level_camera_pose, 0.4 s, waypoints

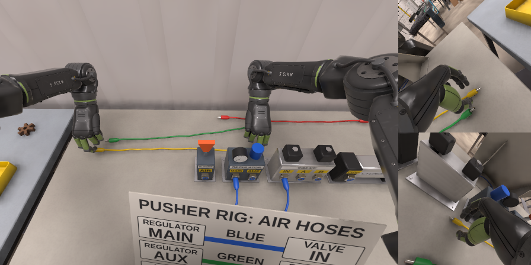R 196 547 387, -1 100 2, 0 2 -100, 29, tips 15 24 125, 23 69 125, 6 69 125, -10 40 66, -21 39 60. L -355 548 378, 0 100 3, 0 -3 100, 29, tips 15 -25 124, 24 -69 125, 6 -69 125, -10 -40 66, -21 -39 60. Base. Camera 599, 0 80 61, 100 0 0
R549637347499600502500502400029t500500500i500500500m500500500r500500500l500500500 L411637344500600503500497600029t500500500i500500500m500500500r500500500l500500500 B500500500

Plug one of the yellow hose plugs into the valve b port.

R550646343499600494498494400029r500500499l499500499 L411646343500600503500497600029
